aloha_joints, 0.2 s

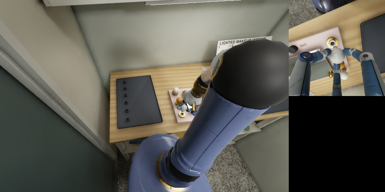R joints 18 5 -15 135 15 39 -85, 341 -138 111, 11 9 -99, 75 65 14, 32, tips 0 -24 146, 21 13 147, -20 12 146. Torso joints 531. Base. Camera 13 140 706, 59 -9 -80, -15 -99 0
[0.312, 0.089, -0.262, 2.354, 0.256, 0.678, -1.483, 0.23, 0.000, -0.024, 0.146, 0.021, 0.013, 0.147, -0.020, 0.012, 0.146, 0.531, 0.000, 0.000, 0.000]

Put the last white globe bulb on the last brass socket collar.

[0.324, 0.124, -0.267, 2.370, 0.269, 0.635, -1.508, 0.12, 0.000, -0.010, 0.141, 0.003, 0.001, 0.138, -0.003, 0.002, 0.137, 0.531, 0.000, 0.000, 0.000]
